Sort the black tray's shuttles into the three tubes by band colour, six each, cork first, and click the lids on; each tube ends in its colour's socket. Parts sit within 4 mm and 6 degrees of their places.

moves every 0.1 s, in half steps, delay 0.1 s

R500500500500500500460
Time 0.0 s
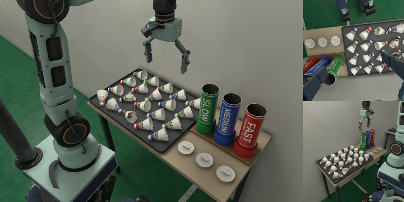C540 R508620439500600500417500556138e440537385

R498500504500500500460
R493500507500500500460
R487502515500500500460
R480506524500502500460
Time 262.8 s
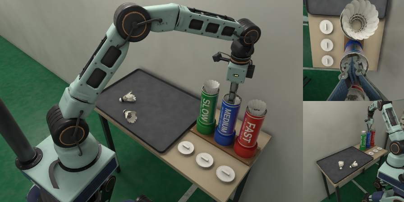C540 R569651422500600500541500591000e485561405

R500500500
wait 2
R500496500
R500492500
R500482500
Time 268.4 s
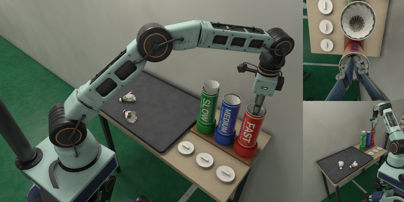C540 R586653405500600500541500591007e499573398

R500506500
hold
hold
hold
R500502500500500502495
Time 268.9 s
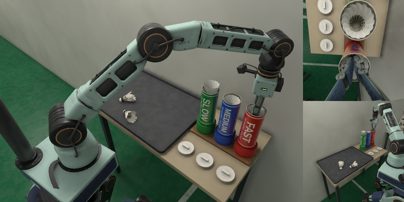C540 R586654405500600500541500591007e499573398

hold
hold
hold
R500498500
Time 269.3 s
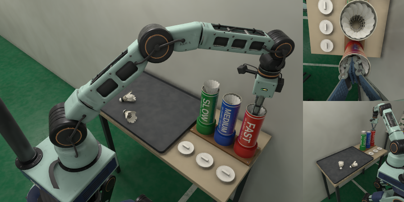C540 R586654405499600500541500591000e500574398

R502496500
R500494500
R500492500
R500488500
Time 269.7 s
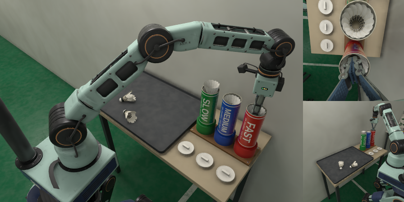C540 R586653405499600500541500591000e500574398

R500486500
R500484500
R500482500
R500484500
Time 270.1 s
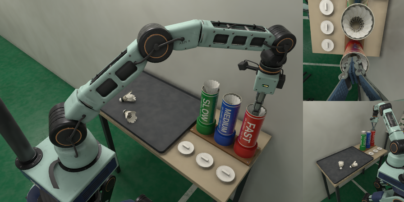C540 R586650405499600500541500591000e499573397

hold
R500498500
hold
hold
R500496500
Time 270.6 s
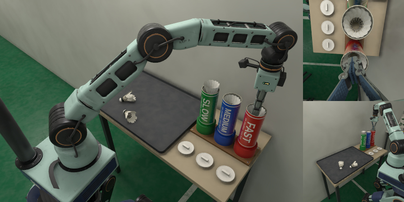C540 R586648405499600500541500591000e499573397

R500492500
R500484500
R500476500500500498509
R500466500
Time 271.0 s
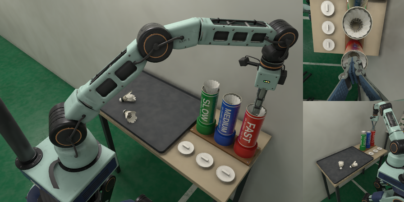C540 R586645405500600500541500591000e499572397

R498460502
R491460507
R483460517
R474466528
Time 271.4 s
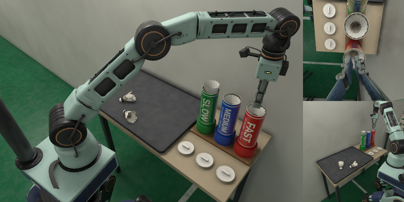C540 R584636407500600500541500591008e497570397

R467478533
R465486533
R463490535
R463492535
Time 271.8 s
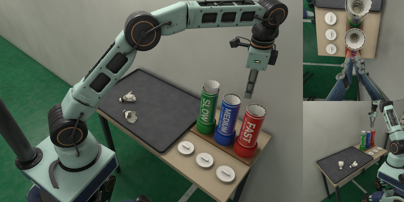C540 R577633414500600500541500591008e490564400

R463494537
R463496537
R463498537
R463500537
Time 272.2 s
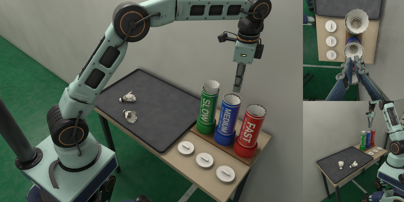C540 R569632422500600500541500591008e483559403

R463500537
R465500535
R463502537500498502500
R463504535
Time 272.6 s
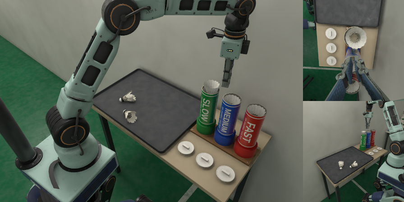C540 R561632430500600500541500591008e477555405

R461508537
R463512533
R469520530
R480530520
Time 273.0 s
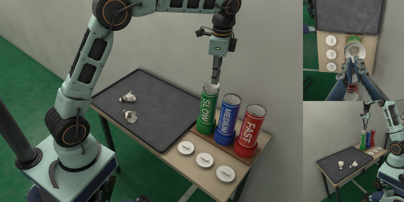C540 R553635437500600500541500591008e472553406

R491538509
R498538502
R500528500
R500518498
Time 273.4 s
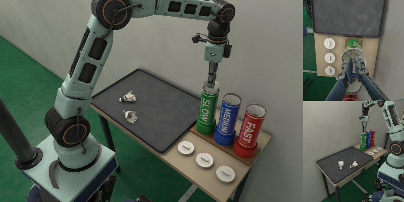C540 R552642438499600500541500591008e472553408

R502512500
R500506500
hold
hold
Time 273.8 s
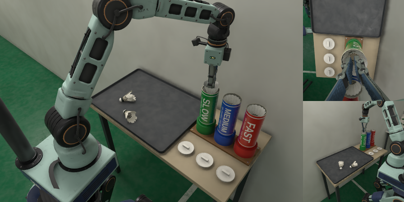C540 R552644438500600500541500591008e472554408

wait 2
R500502500
R500506500
R500508500
R500508500
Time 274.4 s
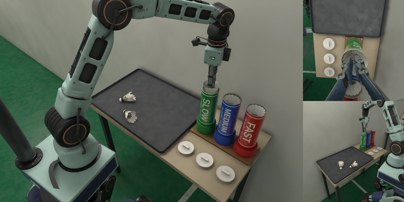C540 R552645438500600500541500591008e473554408

R498506500
R498506500
R498506500
R500508500
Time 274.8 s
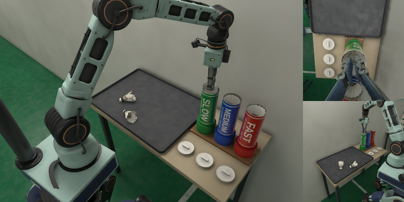C540 R552646438500600500541500591008e472554408

R500508500
R500506500
R500506500
R500506500
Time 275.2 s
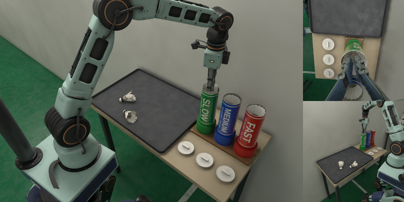C540 R552647438500600500541500591008e473554408

R500508500
R500508500
R500506500
R500506500
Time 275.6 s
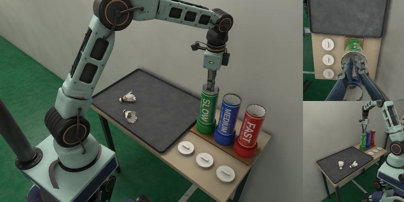C540 R552649438500600500541500591008e473554408

R500506500
R500506500
R500508500
R500510500
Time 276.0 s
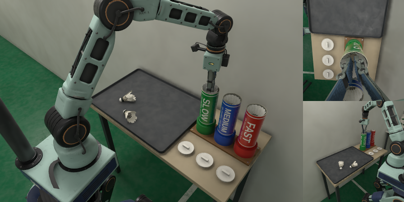C540 R552650438500600500541500591007e473554409

R500510500
R500510500
R500510500
R500510500
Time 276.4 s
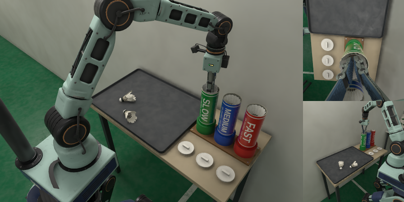C540 R552651438500600500541500591007e474555409

R500510500
R500510500
R498510500
R498510500
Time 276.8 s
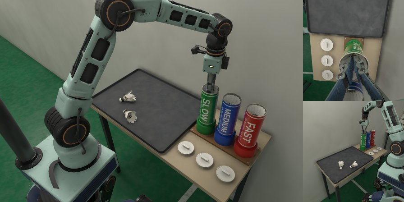C540 R552653438500600500541500591007e474555409

hold
hold
hold
R500502500
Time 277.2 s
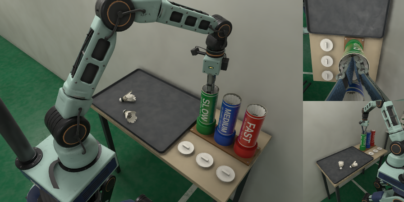C540 R552654438500600500541500591007e474555409

R500502500500500500495
hold
hold
hold
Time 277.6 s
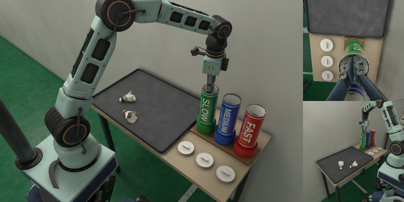C540 R552654438499600500541500591000e474555409

hold
R500498500
R500494500
R502492500
R502492500
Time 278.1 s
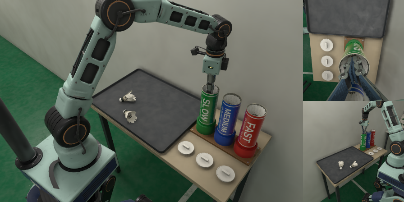C540 R552653438500600500540500591000e474555409

R500488500
R498484500
R500480500
R500482500
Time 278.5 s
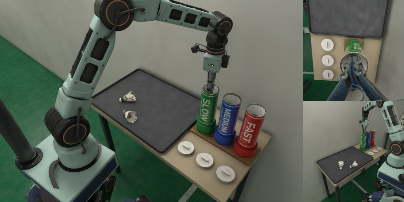C540 R552650438500600500540500591000e473554409

R500488500
hold
hold
hold
R500496500
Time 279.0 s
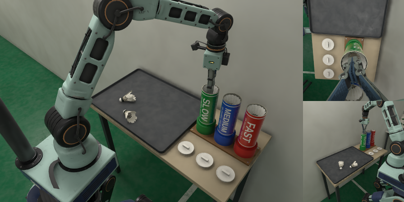C540 R552648438500600500541500591000e473554408

R500488500
R500476500
R500464500
R500454500
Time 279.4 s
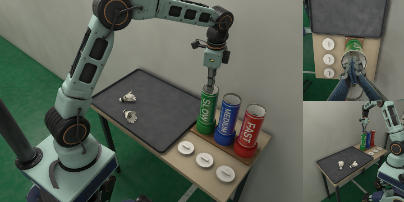C540 R552645438500600500541500591000e472553408

R498450496
R489452487500502500500
R476458476500504500500
R459480458500506500500
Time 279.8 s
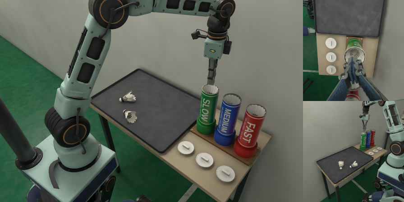C540 R550634436500600500541500591000e468550404

R448508445500508500500
R445538439500512500500
R447558443498514502530
R450574448498516502500
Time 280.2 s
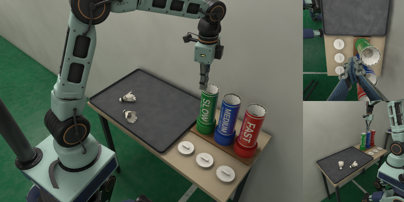C540 R539638425500600500548500588000e458543397

R458582454500518500500
R463590461500518500500
R469594467500518500500
R476596474498516500500
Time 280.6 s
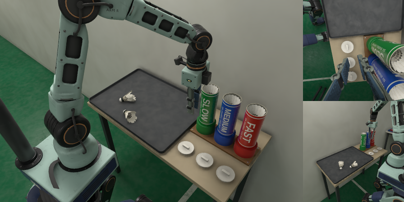C540 R530657415500600500559500581030e457543396

R482596478500514500500
R487592487500512500500
R491584491500510500500
R492576495
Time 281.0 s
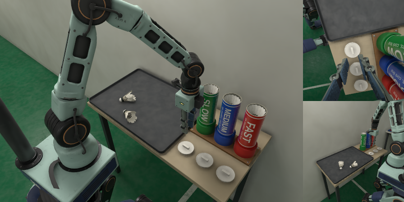C540 R527677411500600500567501574030e465547401

R496566498500502500500
R498552498
R498544500
R500536500
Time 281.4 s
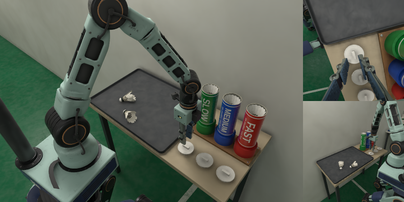C540 R526691411499600500568501573030e473552405

R500532500
R500530500
R500530500
R500522500
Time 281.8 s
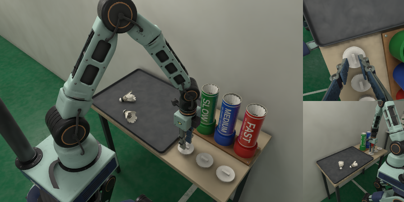C540 R526698411499600500568501573030e477556406

R500516500
hold
hold
hold
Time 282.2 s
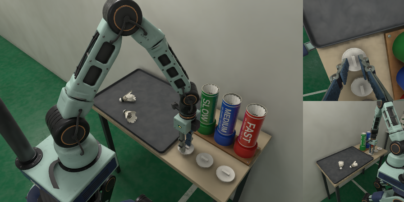C540 R526701411500600500568501573030e479557406

R500500500500500500478
hold
hold
hold
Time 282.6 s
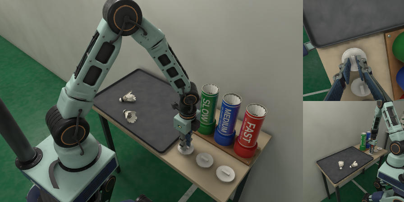C540 R526701411500600500568501573009e479557406

hold
hold
R500500500500500500497
R500500500500500500505
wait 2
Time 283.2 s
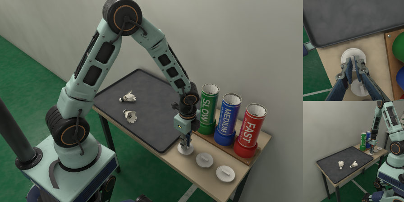C540 R526701411500600500568501573009e479557406

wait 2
R500496500
R500488500
R500478500
R500470500
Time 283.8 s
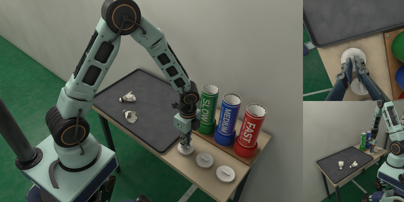C540 R526698411500600500568500573009e477556406

R500460500
R500450500
R500436502
R502426504
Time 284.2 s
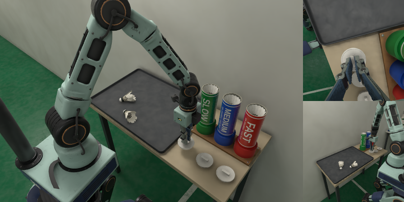C540 R526687411500600500568500573009e470550403

R503420506
R507416507
R509410509
R511410509
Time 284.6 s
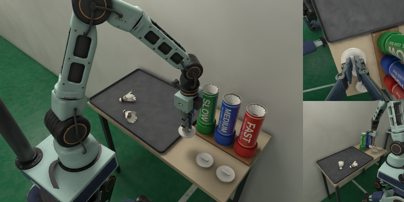C540 R527669412500600500568500573009e460544398

R511416511
R513416515
R514416519
R520416522
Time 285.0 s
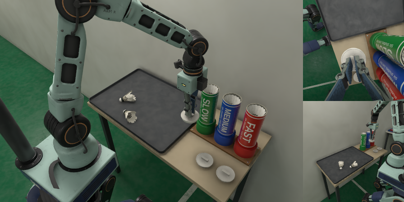C540 R530650416500600500568500573009e454541394

R526422528
R533426535
R542440546
R550456554
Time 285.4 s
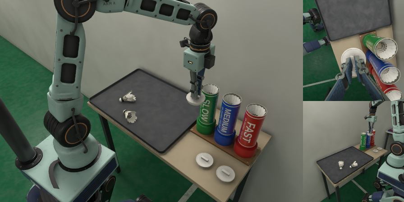C540 R537634423500600500568501573009e456543397

R553478557
R554496555
R546512550
R537522539
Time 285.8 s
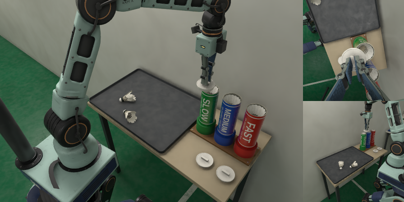C540 R547632434499600499568501573009e466549405

R526524528
R519524518
R509520509
R504514502
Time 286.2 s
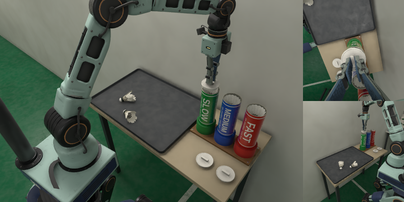C540 R552637438499600499568501573009e470553409

R500506500
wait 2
R500500500
R500502500
R502504500
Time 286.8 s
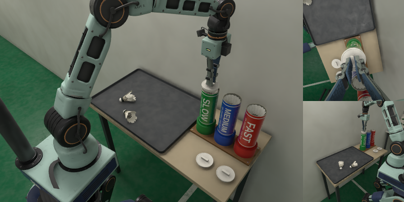C540 R552637439500600500568501573009e470553409

R502506500
R502508500
R500508500
R500506500
